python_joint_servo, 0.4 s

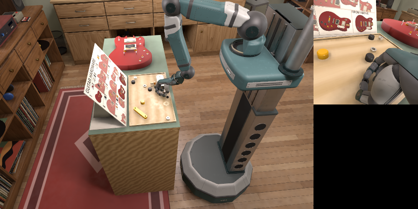R joints 20 73 128 -66 40, 444 -104 865, 35 28 -89, 63 -77 0, 3, tips 18 33 106, 18 58 108, 6 44 67. Torso joints 844. Base. Camera 498 804 1728, -3 -69 -72, -100 6 -2
arm.servo_j([0.347, 1.282, 2.225, -1.144, 0.698])
arm.gripper.move(0.003)
arm.move_thumb(0.018, 0.033, 0.106)
arm.move_index(0.018, 0.058, 0.108)
arm.move_middle(0.006, 0.044, 0.067)
torso.move(0.844)
base.move(0.000, 0.000, 0.000)

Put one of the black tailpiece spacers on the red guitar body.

arm.servo_j([0.347, 1.259, 2.243, -1.139, 0.698])
arm.gripper.move(0.000)
arm.move_thumb(0.018, 0.036, 0.105)
arm.move_index(0.019, 0.053, 0.106)
arm.move_middle(0.006, 0.044, 0.065)
